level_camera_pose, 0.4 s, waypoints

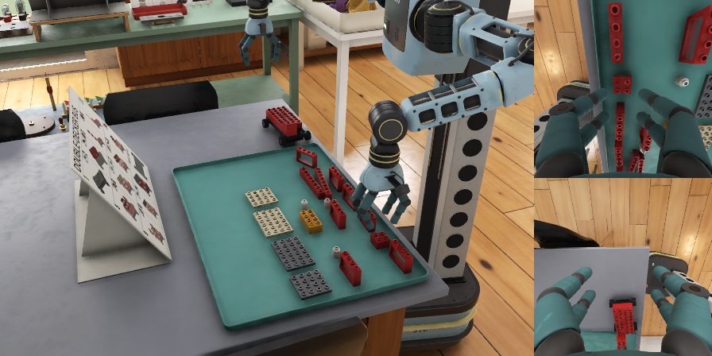R -39 589 1702, 0 100 0, 95 0 30, 80, tips 19 -48 131, 19 48 131, -19 48 131, -19 -48 131. L 216 681 944, 0 100 0, -95 0 -30, 39, tips 19 28 131, 19 -28 131, -19 -27 131, -19 28 131. Base. Camera 1510, -2 52 85, 100 3 0
R490647675500600500595500530080t500500500i500500500m500500500r500500500 L554670486500600500405500470039t500500500i500500500m500500500r500500500 B500500500

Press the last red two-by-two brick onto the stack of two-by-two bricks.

Ri500501500r500499500 L555681485501600500405501470039t500499500i500500501r500500501
